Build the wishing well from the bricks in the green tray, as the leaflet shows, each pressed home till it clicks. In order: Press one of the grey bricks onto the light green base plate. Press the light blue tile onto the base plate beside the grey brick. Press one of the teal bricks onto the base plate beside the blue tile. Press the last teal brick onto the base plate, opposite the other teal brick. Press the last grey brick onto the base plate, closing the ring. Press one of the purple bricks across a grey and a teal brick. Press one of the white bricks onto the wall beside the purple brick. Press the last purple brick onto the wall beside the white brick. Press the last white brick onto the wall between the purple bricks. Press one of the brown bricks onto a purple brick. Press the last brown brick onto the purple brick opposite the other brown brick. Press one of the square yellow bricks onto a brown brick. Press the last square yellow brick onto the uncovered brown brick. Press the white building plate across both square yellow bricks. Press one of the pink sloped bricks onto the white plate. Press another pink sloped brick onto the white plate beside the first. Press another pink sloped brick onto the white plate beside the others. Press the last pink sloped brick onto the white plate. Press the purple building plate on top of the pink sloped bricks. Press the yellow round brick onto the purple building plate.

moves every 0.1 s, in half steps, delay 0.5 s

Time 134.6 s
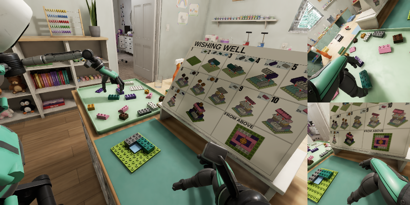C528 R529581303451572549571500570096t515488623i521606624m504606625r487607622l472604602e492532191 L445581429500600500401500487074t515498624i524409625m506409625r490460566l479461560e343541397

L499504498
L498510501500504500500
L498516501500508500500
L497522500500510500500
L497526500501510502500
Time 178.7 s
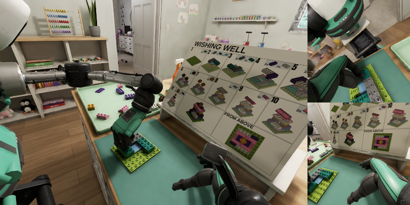C528 R528581303451572550571500570096t515488623i521606624m504606625r487607622l472604602e492532191 L480587331500600500573500569000t516461624i523454624m505455622r490458557l479458552e427544381

L500506500
L500510500
L499506498
L499498498
L499492498
L499488498
Lt501488496i498504498m500501499
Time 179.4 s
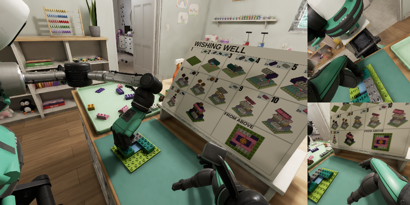C528 R528582303451572549571501570096t515488623i521606624m504606625r487607622l472604602e492532191 L480587331500600500573499569000t516460624i523453625m506455622r490457556l478458551e427544381

Lt501487495m500502499
hold
hold
L498496501500496500500t501490496i500501499m500499499r500500501
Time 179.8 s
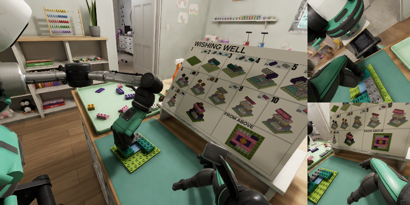C528 R529581303451572550571500570096t515488623i521606624m504606625r487607622l472604602e492532191 L480586331500600500573500569000t516459624i524452625m506455623r490457556l478458551e427544381

L497490505500492500500t500503499i502490501m501488502r500500503l501501503
L495480509500488500500t500517501i501479502m501478503r500502508l501503505
L492472516500482500500t499523501i501476501m501476502r500501506l500502504
L493472526500474500500i500481500m499481501r500501503
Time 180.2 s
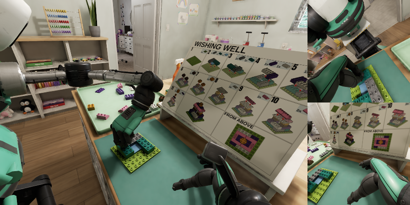C528 R529581303451572550571500570096t515488623i521606624m504606625r487607622l472604602e492532191 L480585331500600500573500568000t515459624i523452625m506454623r490457556l478458551e427544381

L491476537500468500500i499490499m499490500r500500502l500500502e463488534
L493486546500464500500t500503500r500500502e457490536
L495494552500464500500e455496533
L496498554500466500500i500499500r500500502l500500502
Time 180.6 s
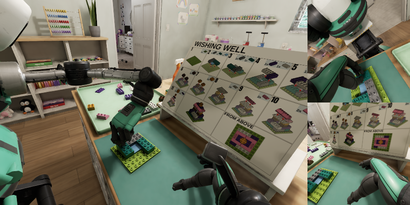C528 R529581303451572550571500570096t515488623i521606624m504606625r487607622l472604602e492532191 L479581333500600500566500575022t515472624i524435627m507435626r490459562l479461556e425543384

L496500554500466500500
L496500554500464500500r500501501
L496500554500464500500
L496498554500466500500
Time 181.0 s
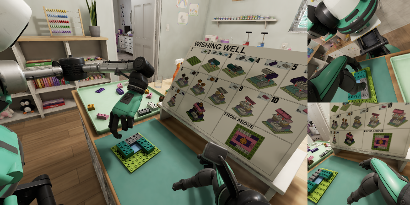C528 R529581303451572550571500570096t515488623i521606624m504606625r487607622l472604602e492532191 L478578341500600500548500588042t515482624i523425626m506425626r490459564l479461557e418541390

L495498552500466500500
L495498552500466500500e456494519
L496500554500464500500e457492516
L504500558500464500500
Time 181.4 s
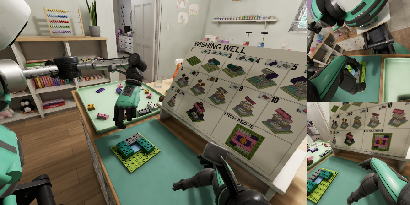C528 R529581303451572550571500570096t515488623i521606624m504606625r487607622l472604602e492531191 L477578354500600500520500598042t515482625i523425626m506425626r490460566l478461559e406542397

L514502560502466499500
L528508565500466500500
L540510568500464500500
L547512570500466500500e516496495
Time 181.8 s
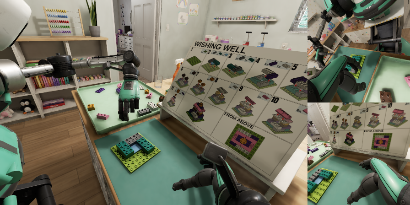C528 R529581303451572550571500570096t515488623i521606624m504606625r487607622l472604602e492532191 L476578364500600500498500600042t515482625i523425626m506425626r490460566l478461559e400541400

L549512569502466499500
L543514558502472499500
L534520544502480499500
L527528525502488499500
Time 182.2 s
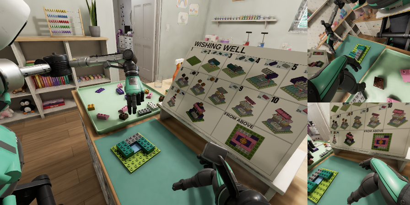C528 R529581303451572550571500570096t515488623i521606624m504606625r487607622l472604602e492531191 L481579379499600500468500595042t515482625i523425626m506425626r490460566l478461559e395542401

L521530511
L514524505
L507514502
L503506500
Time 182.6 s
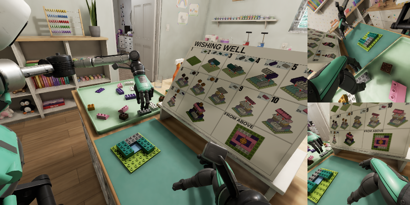C528 R529581303451572549571500570096t515488623i521606624m504606625r487607622l472604602e492531191 L490583392499600499450500586042t515482625i523425626m506425626r490460566l478461559e401542399

hold
hold
L500502500
L498504501
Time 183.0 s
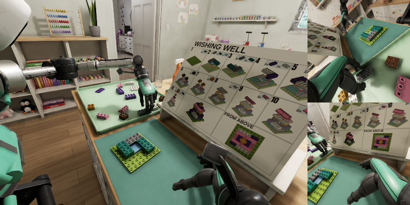C528 R529581303451572549571500570096t515488623i521606624m504606625r487607622l472604602e492531191 L494588394500600500448500585042t515482625i523425626m506425626r490460566l478461559e404544398

L498506504
L497508505
L495508507
L493508508
L495508509
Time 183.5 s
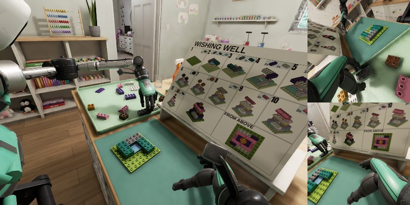C528 R529581303451572550571500570096t515488623i521606624m504606625r487607622l472604602e492531191 L494588394500600500448500585042t515482625i523425626m506425626r490460566l478461559e404544398

L495506509
L495506509
L493506508
L497504505
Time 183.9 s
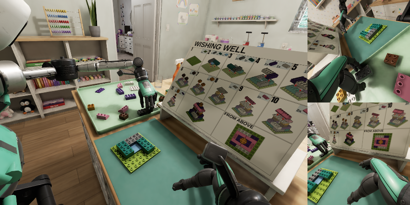C528 R529581303451572550571500570096t515488623i521606624m504606625r487607622l472604602e492531191 L493590395500600500448500585042t515482625i523425626m506425626r490460566l478461559e403545398

L498502504
hold
hold
hold
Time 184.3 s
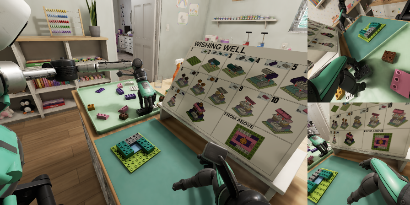C528 R529581303451572550571500570096t515488623i521606624m504606625r487607622l472604602e492531191 L492592397500600500448500585042t515482625i523424626m506425626r490460566l478461559e402546398

Lt500494500i500506500m500506500
hold
Li500506500m500506500
Lt500495500i500506500m500506500
